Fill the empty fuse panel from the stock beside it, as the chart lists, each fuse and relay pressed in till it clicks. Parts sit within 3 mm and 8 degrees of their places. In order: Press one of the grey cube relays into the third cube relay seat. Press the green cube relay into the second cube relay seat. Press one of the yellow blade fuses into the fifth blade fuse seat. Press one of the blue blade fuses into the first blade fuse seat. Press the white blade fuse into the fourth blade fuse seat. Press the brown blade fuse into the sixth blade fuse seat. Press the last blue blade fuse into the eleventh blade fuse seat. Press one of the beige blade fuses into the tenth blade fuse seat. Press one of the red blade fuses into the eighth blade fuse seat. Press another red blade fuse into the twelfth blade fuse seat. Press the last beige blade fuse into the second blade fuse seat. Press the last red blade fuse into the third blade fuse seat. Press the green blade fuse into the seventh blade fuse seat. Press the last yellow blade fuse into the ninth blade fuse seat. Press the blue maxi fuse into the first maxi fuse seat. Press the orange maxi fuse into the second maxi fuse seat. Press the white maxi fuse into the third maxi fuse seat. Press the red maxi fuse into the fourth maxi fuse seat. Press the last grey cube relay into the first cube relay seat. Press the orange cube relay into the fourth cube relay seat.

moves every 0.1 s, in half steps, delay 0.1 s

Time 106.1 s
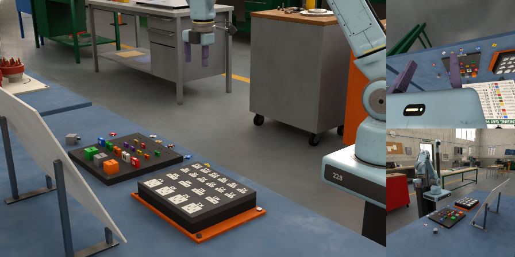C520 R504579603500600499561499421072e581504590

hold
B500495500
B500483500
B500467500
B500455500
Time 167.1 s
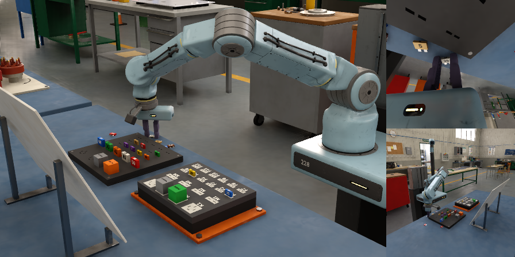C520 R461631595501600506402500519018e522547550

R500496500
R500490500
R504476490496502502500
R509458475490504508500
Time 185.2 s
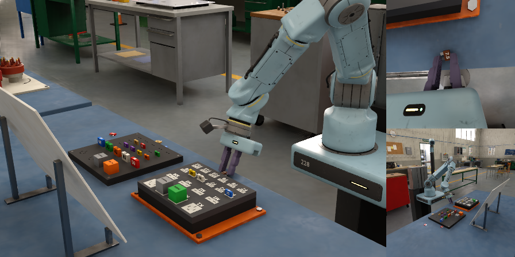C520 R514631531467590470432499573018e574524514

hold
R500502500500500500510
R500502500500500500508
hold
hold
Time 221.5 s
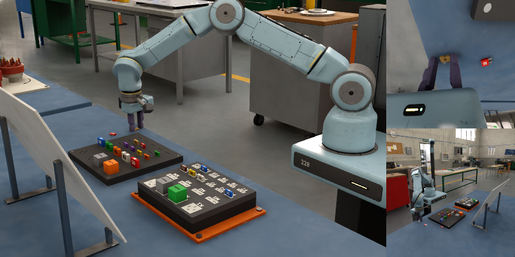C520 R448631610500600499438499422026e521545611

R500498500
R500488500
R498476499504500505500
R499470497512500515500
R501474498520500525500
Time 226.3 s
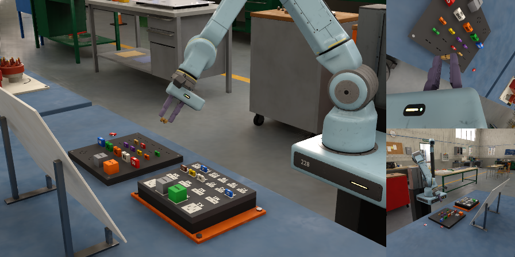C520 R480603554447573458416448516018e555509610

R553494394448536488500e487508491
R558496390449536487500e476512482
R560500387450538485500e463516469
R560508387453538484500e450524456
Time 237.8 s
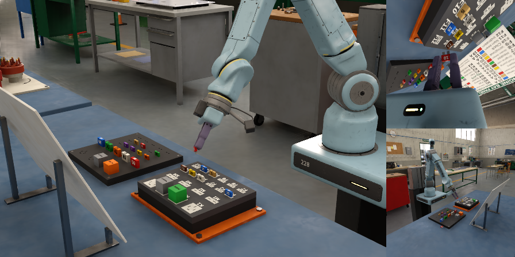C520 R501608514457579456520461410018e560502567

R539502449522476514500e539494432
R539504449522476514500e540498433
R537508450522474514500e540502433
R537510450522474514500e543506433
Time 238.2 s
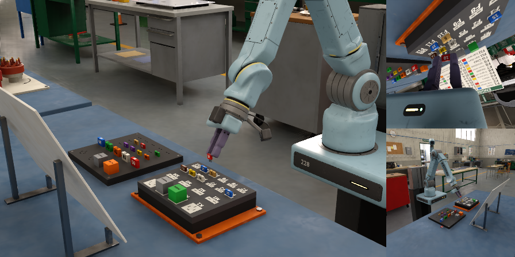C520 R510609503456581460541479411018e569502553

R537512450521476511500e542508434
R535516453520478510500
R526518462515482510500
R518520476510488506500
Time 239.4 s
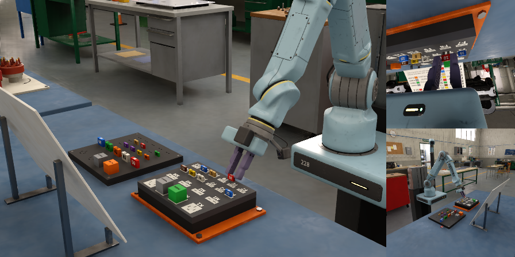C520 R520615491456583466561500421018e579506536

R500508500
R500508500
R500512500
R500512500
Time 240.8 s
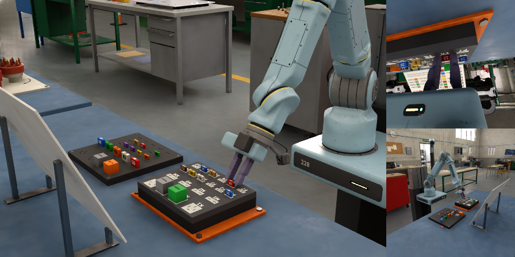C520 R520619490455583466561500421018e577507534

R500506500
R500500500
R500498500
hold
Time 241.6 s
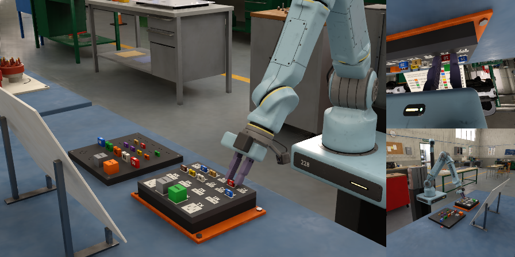C520 R520618490456583466561500421024e577507534

hold
R500494500
R500482500
R498464503500498500500
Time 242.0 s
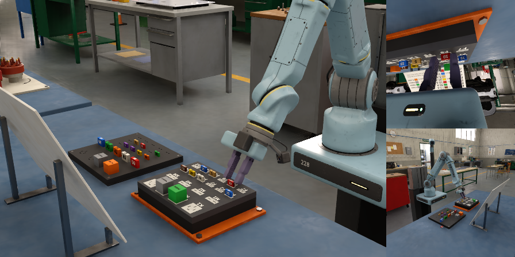C520 R520617490456583466561500421024e578506535

R492448509504496500500
R472438525511492502500
R448432545519484503500
R426440564528476504500
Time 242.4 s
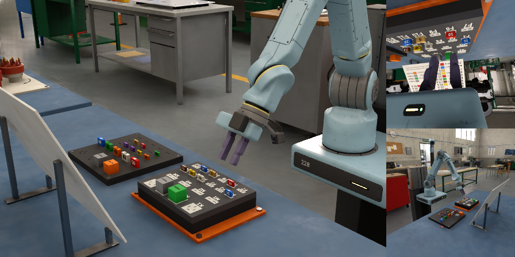C520 R513603496457585470566507426024e579501546

R416456572533472504500
R411468576534470503500
R408478581535470501500
R411488581534468498500
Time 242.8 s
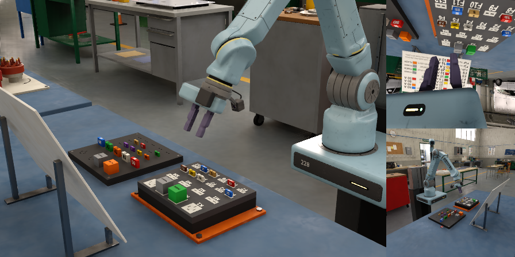C520 R492595514461591485582527450024e569501556

R407492583534466498500
R408500581533468497500
R410504578534468495500
R408508581534466495500
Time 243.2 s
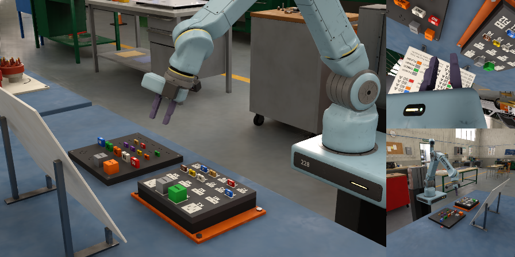C520 R474595529465594497591533476024e555507561

R409512580532466494500e434542510
R411516581531468492500e430550510
R410522578531468489500e428558513
R408526581529466488500
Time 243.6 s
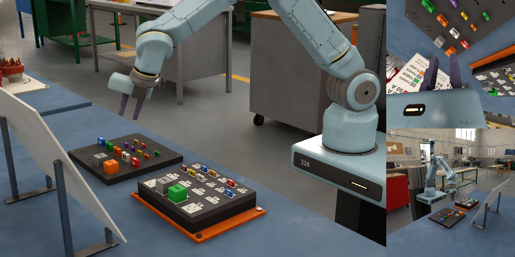C520 R451599549471595513595528511024e540518564

R409530580529466488500
R415536574527468487500
R418544573526468486500
R420556570526470486500
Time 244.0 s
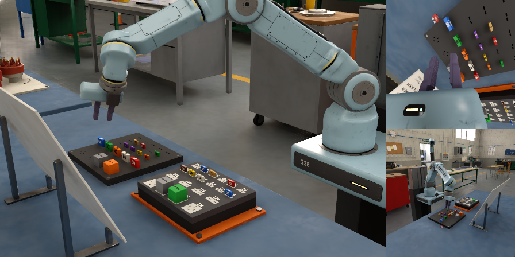C520 R434606563475594524592515535024e523536567

R429564564523474486500
R444564547516480489500
R463560531512486493500
R479550518507492497500
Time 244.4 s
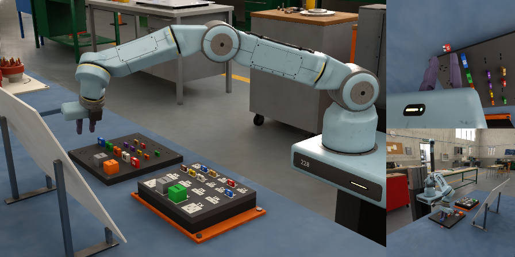C520 R422620574479592532586502550024e512559569

R488538507504496498500
R496520502
R500508500
R500504500
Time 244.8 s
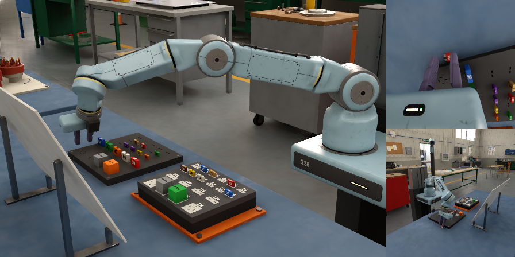C520 R420625575479592534585500552024e510564569

hold
hold
hold
R500506500500502500500
R502514501500504500500
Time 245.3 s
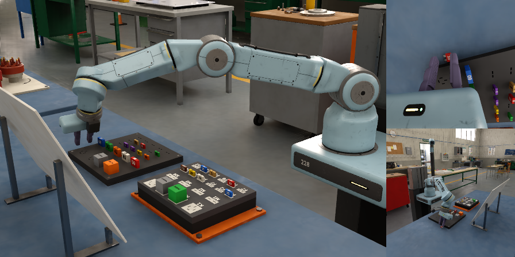C520 R420626575479592534585500552024e510565569

R502520501500504500500
R500520500
R498516499
R498510499
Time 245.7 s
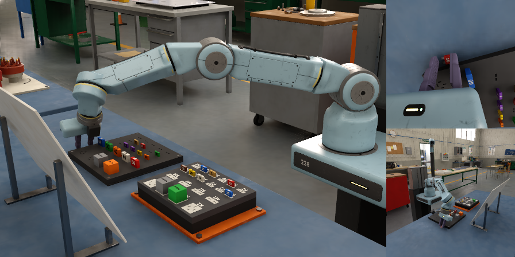C520 R420630575480592534587500550024e509567569

hold
hold
hold
R500500500500500500476
hold
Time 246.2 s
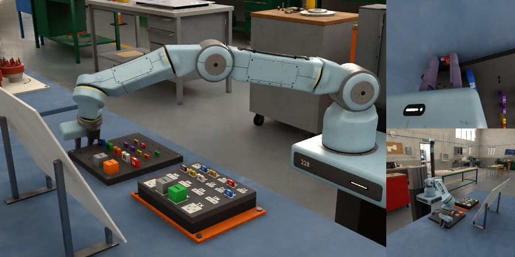C520 R420630575480592534587500550022e509568569

hold
hold
hold
hold
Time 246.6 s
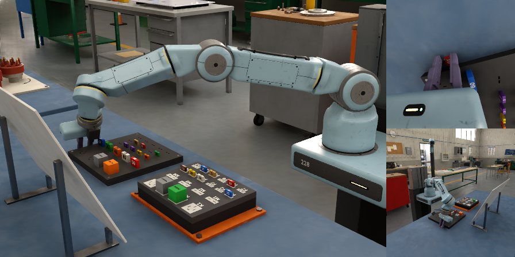C520 R420630575480592534587500550018e509568569

R500496500
R500488500
R506476509500506500500
R517466525500516500500
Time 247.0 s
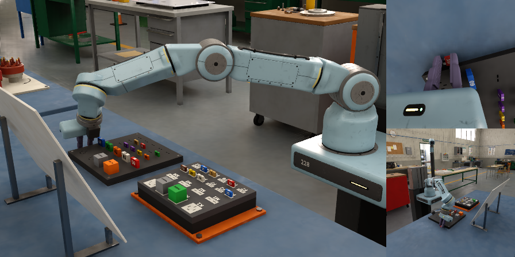C520 R421628575481592535587500548018e510566569

R534466550500530500500
R555474578500548500500
R566484594500556500500
R566496594500556500500
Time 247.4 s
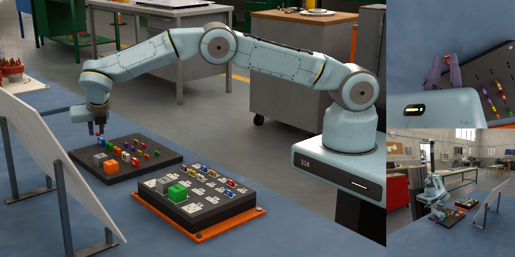C520 R431622591492592539598501518018e513554575

R557510579501550498500
R546520565499542497500
R530522545500528500500
R517522525500514500500
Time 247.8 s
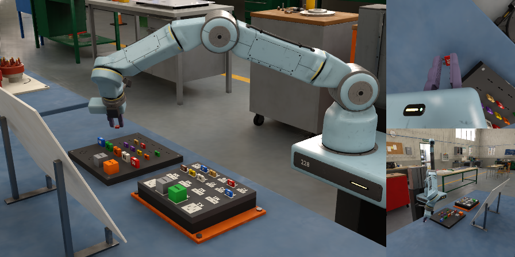C520 R441626606505592539599500487018e514550580

R508516510500506500500
R502508504
hold
hold
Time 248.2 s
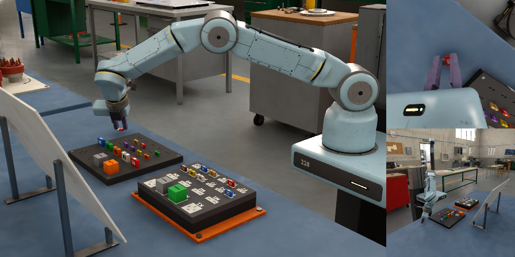C520 R441628607506592539599500485018e514551581

R500508500
R500514500
R500514500
R500510500
hold
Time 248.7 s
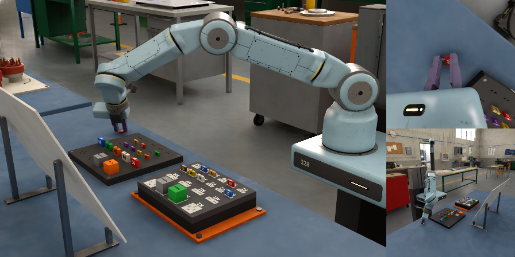C520 R442630607506592539599500485018e513552581

hold
R500502500
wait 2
R500502500500500500510
R500502500500500500508
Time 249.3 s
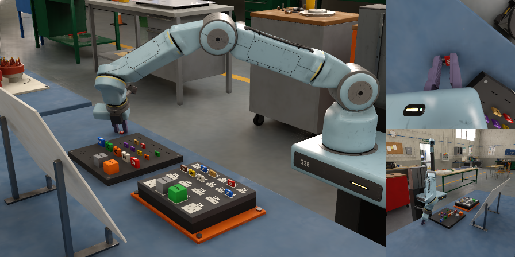C520 R442631607506592539599500485019e513552581

hold
hold
R501496498
R501484498
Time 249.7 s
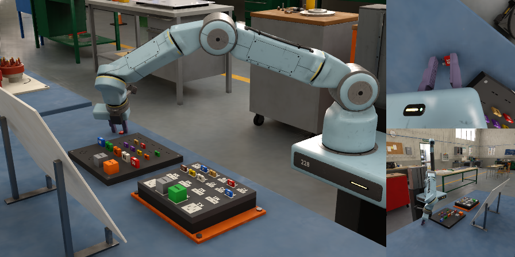C520 R442630607506592539599500485026e513552581

R500474500500492500500
R499468502499480502500
R499470502497464505500
R499476502497450508500
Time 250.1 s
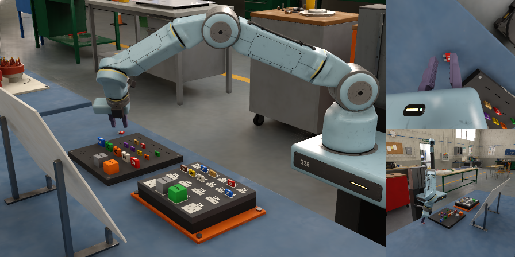C520 R441624607496592538600502504026e517545582

R497482501498440511500
R497486501500438512500
R497488501503438514500
R497492501505440518500
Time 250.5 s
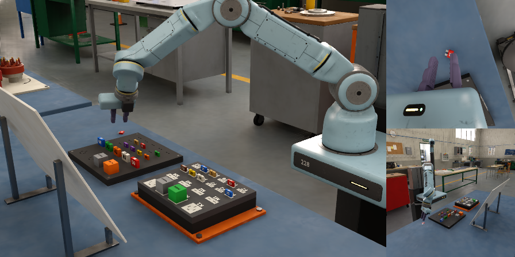C520 R441621607470590532586511549026e524533587

R497494501509440520500
R497496501512444522500
R497498501514448523500
R499500502513456520500
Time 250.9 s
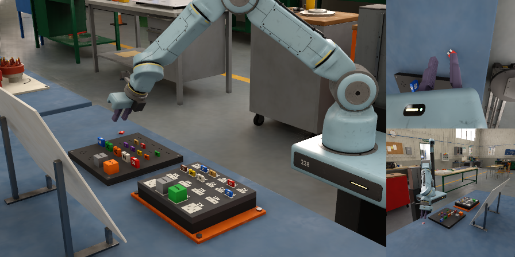C520 R440620608448582524561516578026e529526589

R498502499514462519500
R498504499515468517500
R498502499515472517500e486522418
R497504501519472519500
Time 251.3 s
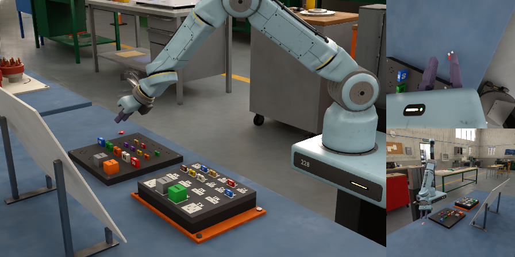C520 R440621608432572517537514592026e528528574

R496506502519474522500
R496510500520476520500
R498512503520480517500
R499516502514486511500
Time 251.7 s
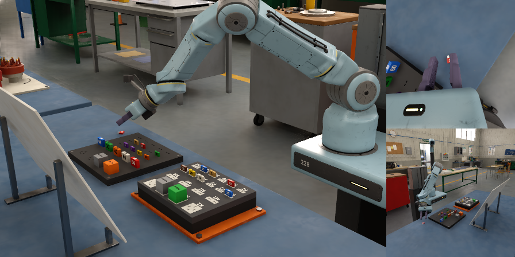C520 R440623608420559513519504598026e524537561

R498516499509492508500
R500510500
hold
R500502500
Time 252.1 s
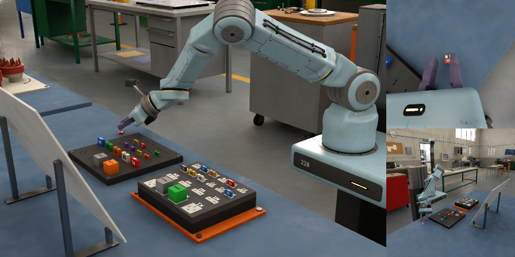C520 R440625608418555512515501599026e522540559

hold
hold
hold
R501502503501498498500
R502506504
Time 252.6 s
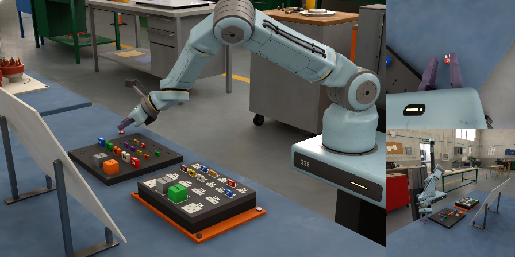C520 R440625608418556512515500599026e522541559

R502508504
R502510501
R502514501
R500518500
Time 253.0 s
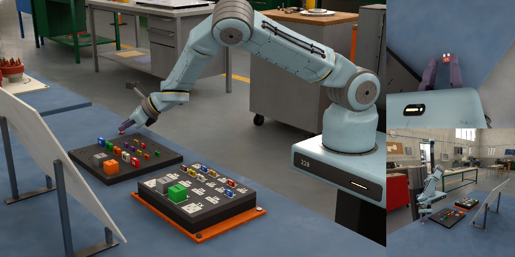C520 R440628609418556512515500599026e521542560

R498514499
R499508497
hold
hold
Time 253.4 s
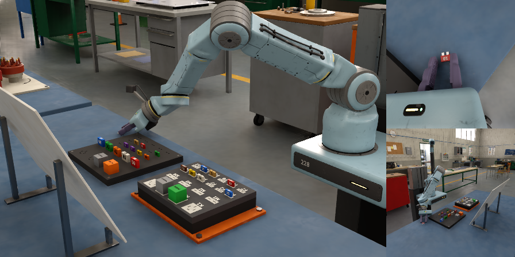C520 R440630608418556512515500599026e520544559

hold
R500500500500500500474
hold
hold
hold
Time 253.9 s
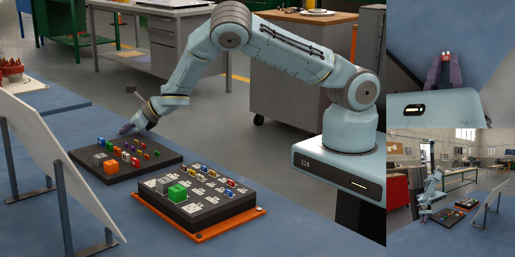C520 R440630608418556512515500599018e520544559

hold
hold
R500496500
R500488500
R505480492497504498500
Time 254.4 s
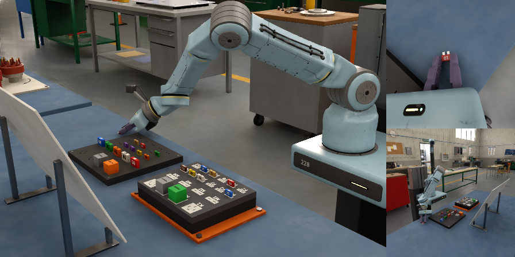C520 R440629608418556512515500599018e521543559

R516474475486514496500
R528472456475524494500
R539472439465534492500
R546474425459540490500
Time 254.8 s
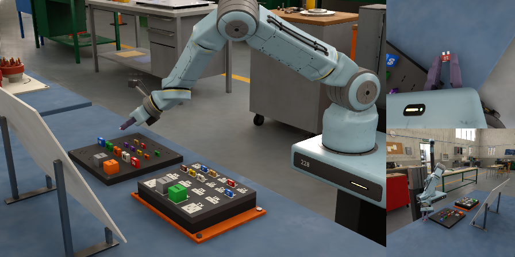C520 R446623600423562515531516594018e529532556

R547480423457540489500
R546484425457540489500
R547484423455542488500
R547484423455542488500
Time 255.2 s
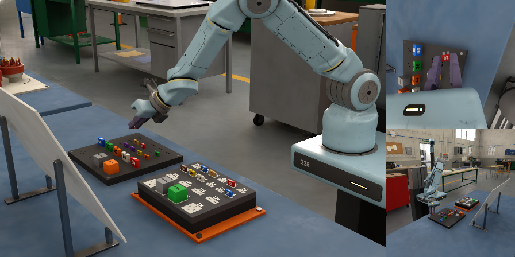C520 R456619583433573515559540570018e540520556

R547486423455542488500
R548488424457540489500
R546488425457540489500
R547488423457542489500
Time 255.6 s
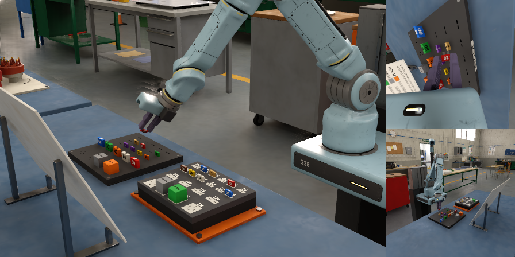C520 R467616566444583508580551532018e549512558

R547490423457542489500
R548492421455542488500
R548492424455540488500
R548492424457540489500
